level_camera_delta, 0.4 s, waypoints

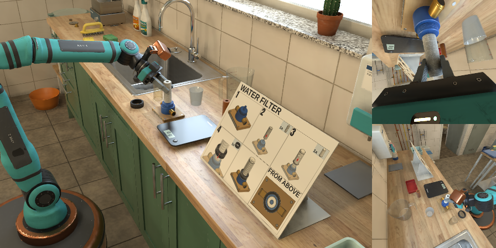R -71 651 1418, 76 57 -32, 38 0 92, 31. Base. Camera 771, 0 50 87, 100 0 0

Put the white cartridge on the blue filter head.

R501483500500500500469 B500500500
